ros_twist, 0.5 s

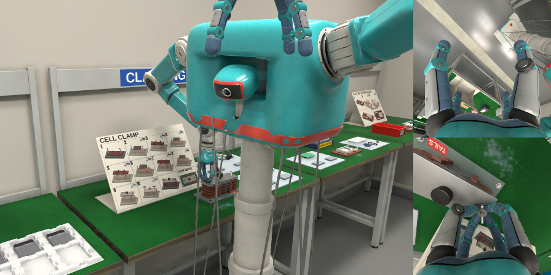R -125 -356 90, 0 -1 -100, 96 -28 0, 11, tips 0 -14 123, 14 0 123, 0 10 122, -10 0 124. L 427 335 615, 0 0 -100, 0 -100 0, 126, tips 0 73 123, 73 0 123, 0 -73 123, -73 0 123. Base. Camera 778 636 614, -65 -72 -25, -75 67 2

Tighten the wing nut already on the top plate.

right_twist: {linear: {x: 0.000, y: 0.000, z: -0.001}, angular: {x: 0.00, y: -0.01, z: -1.36}}
right_gripper: {position: 0.000}
right_thumb: {thumb_x: 0.000, thumb_y: 0.000, thumb_z: 0.000}
right_index: {index_x: -0.001, index_y: -0.002, index_z: 0.000}
right_middle: {middle_x: 0.000, middle_y: 0.000, middle_z: 0.000}
right_ring: {ring_x: 0.000, ring_y: -0.002, ring_z: 0.001}
left_twist: {linear: {x: 0.000, y: 0.000, z: 0.000}, angular: {x: 0.00, y: 0.00, z: 0.00}}
left_gripper: {position: 0.126}
left_thumb: {thumb_x: 0.000, thumb_y: 0.000, thumb_z: 0.000}
left_index: {index_x: 0.000, index_y: 0.000, index_z: 0.000}
left_middle: {middle_x: 0.000, middle_y: 0.000, middle_z: 0.000}
left_ring: {ring_x: 0.000, ring_y: 0.000, ring_z: 0.000}
cmd_vel: {linear: {x: 0.000, y: 0.000}, angular: {z: 0.000}}
